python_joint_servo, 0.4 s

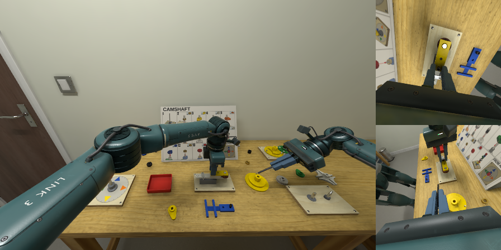R joints 59 70 -56 79 -46 86 -84, 460 -330 964, -1 82 -58, 100 0 -1, 4. L joints 91 -11 -98 53 -84 85 -26, 500 -110 900, 0 0 -100, -100 -1 0, 16. Torso joints 355. Base. Camera 121 -1 1312, 89 -1 -46, -1 -100 0
right.servo_j([1.025, 1.216, -0.977, 1.386, -0.811, 1.509, -1.470])
right.gripper.move(0.004)
left.servo_j([1.595, -0.197, -1.706, 0.921, -1.466, 1.475, -0.455])
left.gripper.move(0.016)
torso.move(0.355)
base.move(0.000, 0.000, 0.000)

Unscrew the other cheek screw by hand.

right.gripper.move(0.000)
left.gripper.move(0.009)
